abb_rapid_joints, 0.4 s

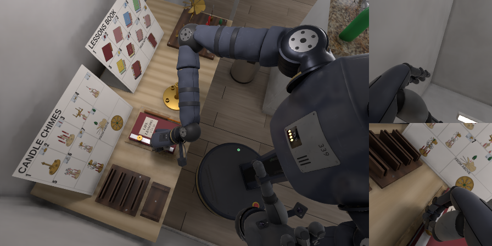R joints 64 41 -107 113 17 -77 111, 471 -156 55, 3 3 -100, 96 -28 2, 0, tips 17 46 121, 24 55 125, 6 55 125, -10 42 56, -22 42 51. L joints 8 7 -24 140 15 25 51, 320 83 619, 16 -70 70, -3 -71 -70, 96, tips 15 12 123, 21 -106 124, 4 -106 125, -13 -107 122, -28 -104 102. Torso joints 793. Camera 462 64 898, -12 -35 -93, -98 20 6
T_ROB_R: MoveAbsJ [63.9,40.6,-107.2,112.8,17.0,-76.6,111.0], vmax, fine, tool0;
T_ROB_R: g_MoveTo 0.0;
T_ROB_R: Set_thumb [17.3,46.1,121.1];
T_ROB_R: Set_index [23.7,54.9,124.9];
T_ROB_R: Set_middle [6.2,55.1,124.6];
T_ROB_R: Set_ring [-10.3,42.4,56.4];
T_ROB_R: Set_little [-22.0,41.6,51.1];
T_ROB_L: MoveAbsJ [8.1,7.1,-23.6,140.2,14.5,25.0,50.8], vmax, fine, tool0;
T_ROB_L: g_MoveTo 96.0;
T_ROB_L: Set_thumb [15.1,12.0,123.1];
T_ROB_L: Set_index [21.1,-105.6,124.2];
T_ROB_L: Set_middle [4.0,-106.2,125.3];
T_ROB_L: Set_ring [-12.6,-106.9,121.5];
T_ROB_L: Set_little [-28.1,-104.4,102.2];
Set_torso [792.6];

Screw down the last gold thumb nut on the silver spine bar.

T_ROB_R: MoveAbsJ [63.9,40.7,-107.4,113.0,17.6,-76.8,110.2], vmax, fine, tool0;
T_ROB_R: g_MoveTo 42.7;
T_ROB_R: Set_thumb [14.7,15.8,124.3];
T_ROB_R: Set_index [23.5,73.4,125.1];
T_ROB_R: Set_middle [6.2,73.6,125.5];
T_ROB_R: Set_ring [-10.3,40.8,63.1];
T_ROB_R: Set_little [-21.4,39.5,57.3];
T_ROB_L: MoveAbsJ [8.1,7.1,-23.5,140.1,14.6,25.0,50.9], vmax, fine, tool0;
